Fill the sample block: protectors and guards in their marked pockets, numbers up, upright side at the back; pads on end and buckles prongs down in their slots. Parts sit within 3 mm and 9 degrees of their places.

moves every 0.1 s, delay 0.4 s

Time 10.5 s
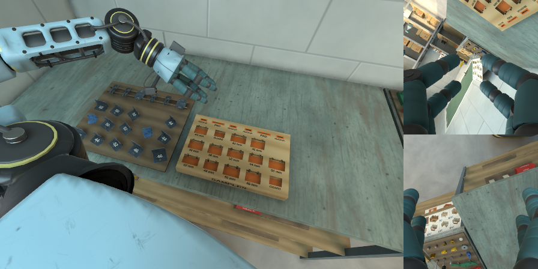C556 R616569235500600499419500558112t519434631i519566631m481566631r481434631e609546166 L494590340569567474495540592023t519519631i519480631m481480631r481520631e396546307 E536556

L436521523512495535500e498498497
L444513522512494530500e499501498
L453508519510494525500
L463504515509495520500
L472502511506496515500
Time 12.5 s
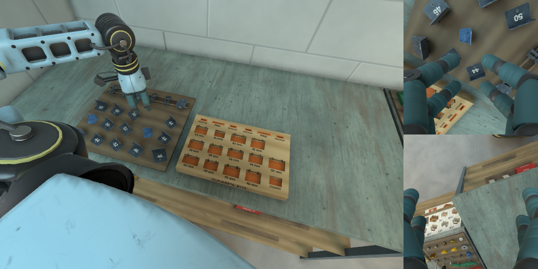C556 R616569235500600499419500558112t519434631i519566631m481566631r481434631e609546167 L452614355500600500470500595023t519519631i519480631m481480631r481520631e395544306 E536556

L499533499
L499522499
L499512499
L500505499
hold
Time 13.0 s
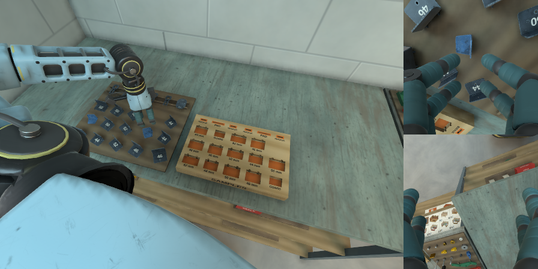C556 R616569235500600499419501558112t519434631i519566631m481566631r481434631e609546166 L452630355500600500470500596023t519519631i519480631m481480631r481520631e398547310 E536556

hold
hold
L498508499500502500500t500495500i500505500m500505500r500495500
L498516498501504499500
L498520498t500495500
L499518499t500495500i500505500m500505500r500495500
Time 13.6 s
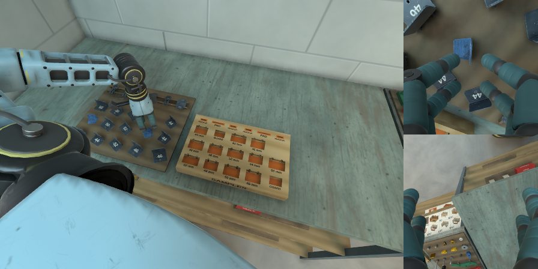C556 R616569235500600499419501558112t519434631i519566631m481566631r481434631e609546166 L452634355500600500470500596023t519519631i519480631m481480631r481520631e398547310 E536556

L499511499500501500500t500495500i500505500m500505500r500495500
Lt500495500i500505500m500505500r500495500
Lt500495500i500505500m500505500r500495500
Lt500495500i500505500m500505500r500495500
L500500499t500495500i500505500m500505500r500495500
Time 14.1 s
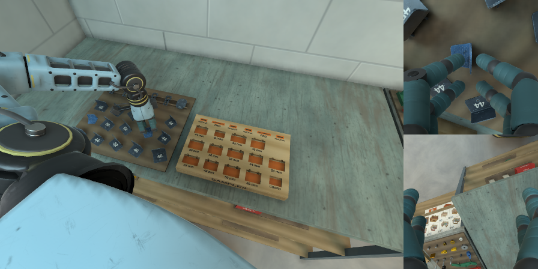C556 R616569235500600499419501558112t519434631i519566631m481566631r481434631e609546166 L452640354501600500474500596008t519512631i519487631m481487631r481513631e399549312 E536556

Lt500499500i500503500m500505500r500495500
Lt500496498i500507497m500506497r500494497
Lt500491495i500514492m500512493r500488493
L500498500t500487493i500519489m500518489r500482489
L499494500
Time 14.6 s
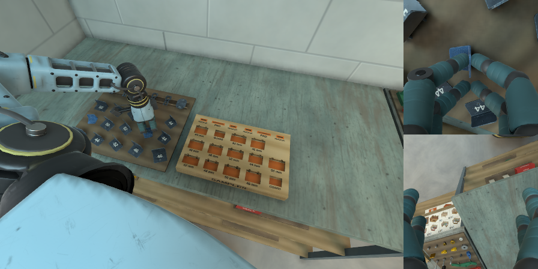C556 R616569235500600499419501558112t519434631i519566631m481566631r481434631e609546166 L452640354500600500474500597000t519507632i519492632m481493632r481507632e399549312 E536556

L499488499i500519490m500517491r500483491
L500482499
L503473497
L508466495500501500500
L518464491499503499500
L529466486499504499500
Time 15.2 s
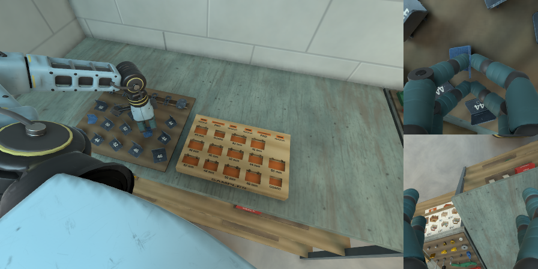C556 R616569235500600499419501558112t519434631i519566631m481566631r481434631e609546166 L452638354500600500474500597000t519505630i519493631m481495630r481505630e399548311 E536556

L542475480498506499500
L552483476498507499500
L558491473497509498500
L561496472497509498500
L561498470497509498500e533520533
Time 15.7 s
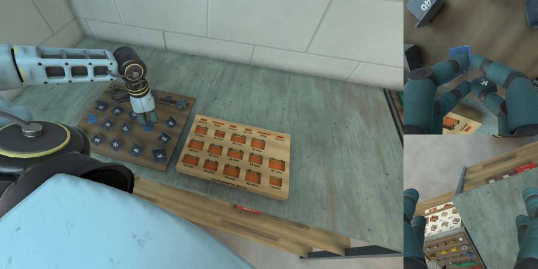C556 R616569235500600499419501558112t519434631i519566631m481566631r481434631e609546167 L458626351501600500477500597000t519505630i519493631m481495630r481505630e398547311 E536556

L562499470497509498500e539518534
L562499471498509498500e545519533
L562499471498509498500
L562500470498509498500
L562500470497509497500
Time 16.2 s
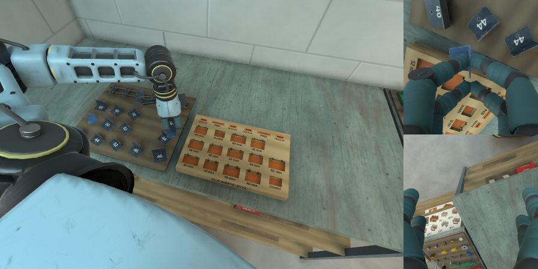C556 R616569235500600499419501558112t519434631i519566631m481566631r481434631e609546166 L482623341503600496488504599000t519505630i519493631m481495630r481505630e410555323 E536556

L562499470497509497500
L561499471497509497500
L561499471498509497500
L561499471498509497500e562509508
L562500471498508497500
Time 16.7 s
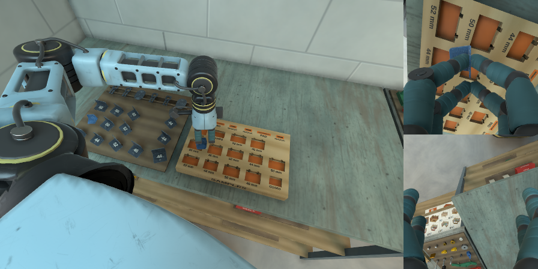C556 R616569235500600499419501558112t519434631i519566631m481566631r481434631e609546166 L507623329504600492501508600000t519505630i519493631m481495630r481505630e431563334 E536556

L562500471498508497500
L562500471498509497500
L560501471498509497500
L556505473498508498500
L549510477498507498500
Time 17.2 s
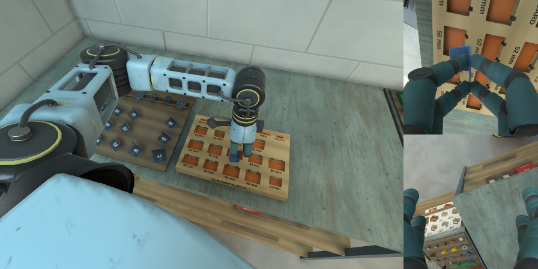C556 R616569235500600499419501558112t519434631i519566631m481566631r481434631e608546166 L532623318505599488513511599000t519505630i519493631m481495630r481505630e456567337 E536556

L537518483499505498500
L524523489499503498500
L512522494
L504517498
L500510500
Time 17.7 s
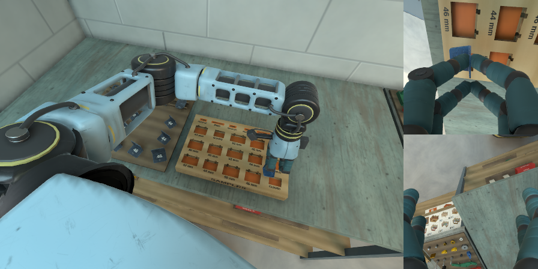C556 R615569235500600499419501558112t519434631i519566631m481566631r481434631e608546166 L555625307505599485525514596000t519505630i519493631m481495630r481505630e478570332 E536556

L499505500
hold
hold
hold
hold
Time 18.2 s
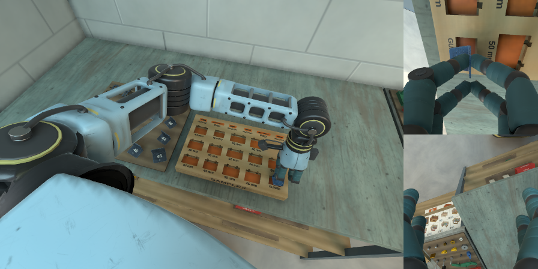C556 R615569235500600499419500558112t519434631i519566631m481566631r481434631e608546166 L560632305506598484527514595000t519505630i519493631m481495630r481505630e481573330 E536556

hold
hold
L498499501
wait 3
L498502500500501500500
L497503501
L497505501
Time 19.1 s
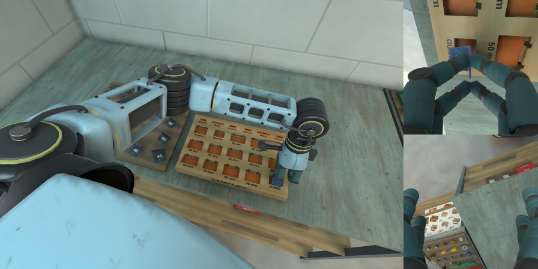C556 R615569235500600499419500558112t519434631i519566631m481566631r481434631e608546166 L559632306506598484527514595000t519505630i519493631m481495630r481505630e481573330 E536556

L497505501499500500500
L497504500
L497503500
L497502501500500501500
L497501502500501501500
L498502502500502504500
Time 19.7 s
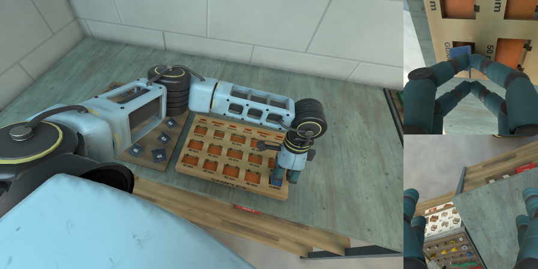C556 R615569235500600499419500558112t519434631i519566631m481566631r481434631e608546166 L559634306506598483527515595000t519505630i519493631m481495630r481505630e480573330 E536556

L500502502501502506500
L502502503502501506500
L502502502504500505500
L501502499510500502500
L499502496515500499500
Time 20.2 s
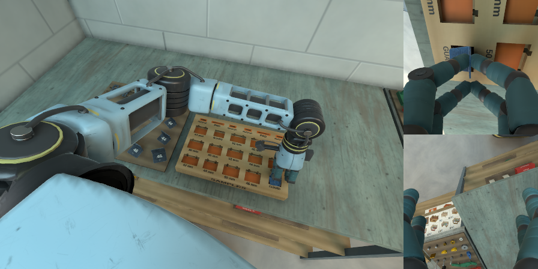C556 R615569235500600499419500558112t519434631i519566631m481566631r481434631e608546166 L559635307502598483528516595000t519505630i519493631m481495630r481505630e482573329 E536556

L499501495514500498500
hold
hold
hold
L498500500
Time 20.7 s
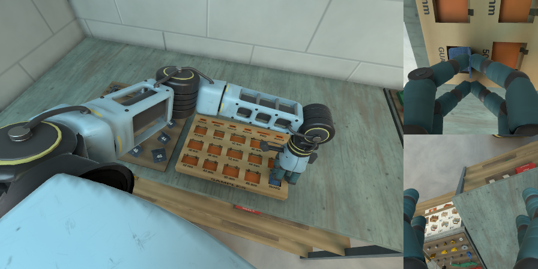C556 R615569235500600499419500558112t519434631i519566631m481566631r481434631e608546166 L559636307499600494528506596000t519505630i519493631m481495630r481505630e486572328 E536556

hold
hold
hold
Lt500494498i500510496m500509496r500491496
L499499500t500499500i500499500m500499500r500499500
Lt500502500i500498500m500498500r500502500
